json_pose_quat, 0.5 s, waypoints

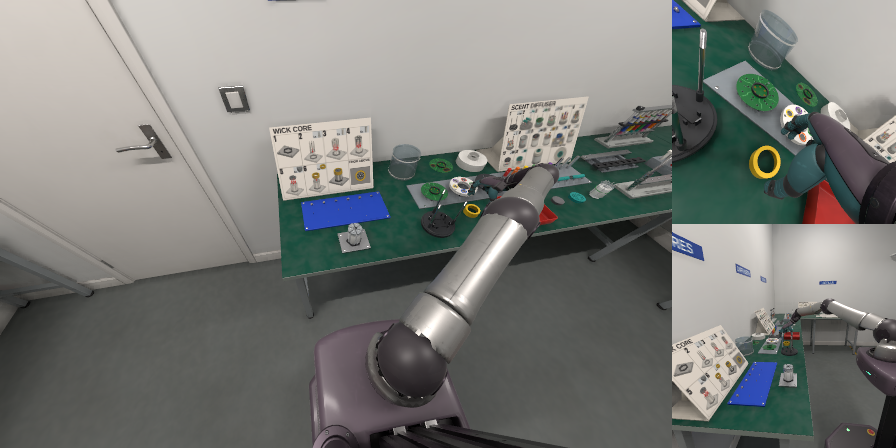R 566 -525 858, -1 0 -100, 99 13 0, 76, tips 15 1 124, 23 93 126, 6 93 125, -10 40 66, -22 39 60. Base. Head -9 52. Camera 17 139 1516, 61 -9 -79, -15 -99 0
{"arm": {"position": [0.566, -0.525, 0.858], "rotation": [0.003, -0.658, -0.753, 0.001], "gripper": 0.076, "thumb": [0.015, 0.001, 0.124], "index": [0.023, 0.093, 0.126], "middle": [0.006, 0.093, 0.125], "ring": [-0.010, 0.040, 0.066], "little": [-0.022, 0.039, 0.060]}, "base": [0.000, 0.000, 0.000], "head": [-0.150, 0.901]}

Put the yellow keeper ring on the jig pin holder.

{"arm": {"position": [0.565, -0.525, 0.852], "rotation": [0.002, -0.658, -0.753, 0.002], "index": [0.023, 0.092, 0.126], "middle": [0.006, 0.092, 0.125], "ring": [-0.011, 0.040, 0.066], "little": [-0.021, 0.039, 0.060]}}
